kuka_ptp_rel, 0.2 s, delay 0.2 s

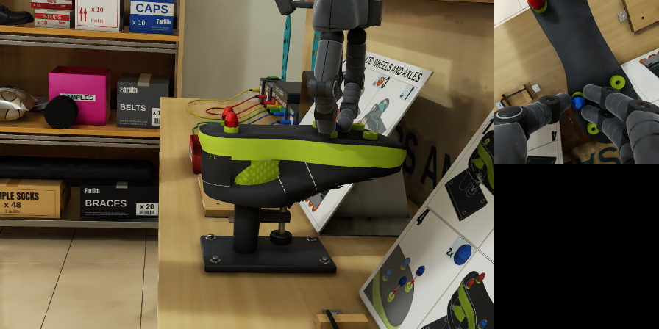R joints 149 27 -127 102 -77 48 92, 696 -172 209, 0 0 -100, 48 88 0, 14, tips 0 -19 176, 15 18 178, -15 18 178. Torso joints 326. Base. Camera 473 -968 359, 14 96 -26, 99 -13 7

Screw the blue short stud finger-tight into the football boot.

PTP_REL {A1 1.29, A2 -0.92, A3 -2.19, A4 0.21, A5 2.50, A6 1.00, A7 -19.45}
GRIP(15.0)
SET_torso({t1 -0.9})
